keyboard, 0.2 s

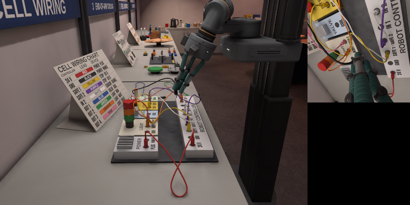R 88 287 859, -43 90 4, 85 39 35, 16. Base. Camera 475, -1 37 93, 100 2 0

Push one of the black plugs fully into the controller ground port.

> d15 f9 s40 i5 q3 j4 x9
